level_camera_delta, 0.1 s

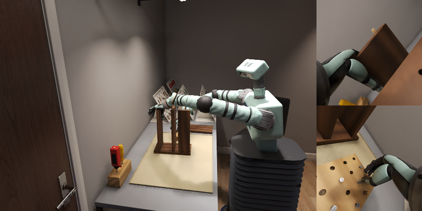R 110 765 1694, 0 100 0, -100 0 -5, 12, tips 13 27 105, 20 52 106, 5 52 105. L -33 548 1470, -27 95 14, 86 30 -40, 81, tips 13 10 103, 17 -89 104, 4 -90 105. Base. Camera 821, -1 31 95, 100 4 0

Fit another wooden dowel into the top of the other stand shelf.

R498501501500500500491t499505500i500495500m500495500 L498517503499500501499t500499500i500500501m500500500 B500500500
